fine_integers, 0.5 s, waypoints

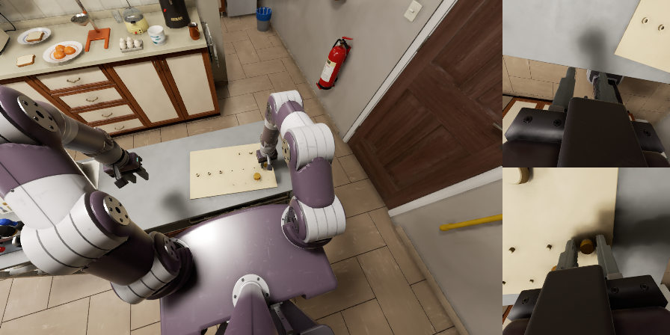R 437 -217 847, 0 0 -100, -1 -100 0, 31. L 395 304 1082, 0 0 -100, 1 -100 0, 33. Base. Camera 5 -17 1713, 45 -13 -89, -27 -96 0
43741,-21707,84728,31397,-209,16,3132,39487,30422,108158,31384,93,22,3348,0,0,0

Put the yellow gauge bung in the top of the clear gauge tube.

43767,-21774,84762,31395,-209,-3,2379,39487,30415,108157,31395,93,20,3348,2,-7,0
